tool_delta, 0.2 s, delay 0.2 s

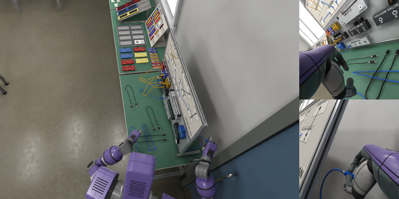R 469 1176 428, 19 64 74, 46 -73 51, 1, tips 18 35 107, 19 56 108, 6 45 63, -10 43 56. L 31 1437 534, 16 94 31, -45 35 -82, 11, tips 17 -29 107, 18 -65 108, 7 -44 74, -10 -41 66. Base. Camera 1576, 7 85 52, 100 -8 0

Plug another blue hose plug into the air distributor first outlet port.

R502505493499498496499t501505498i501495497m500500501r500499501 L500500500t500500500i499500500m500500499r500500500 B500500500
